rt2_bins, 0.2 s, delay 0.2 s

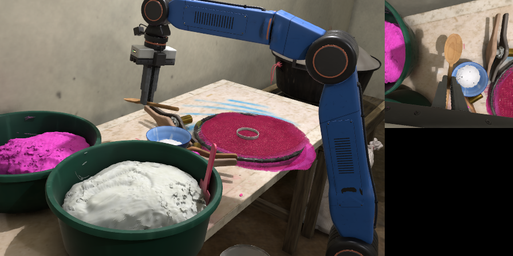R 919 127 191, 6 11 -99, -29 -95 -12, 10. Camera 96 1012 656, 53 -74 -42, -79 -61 7

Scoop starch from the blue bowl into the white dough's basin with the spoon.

0 93 125 117 127 128 115 255
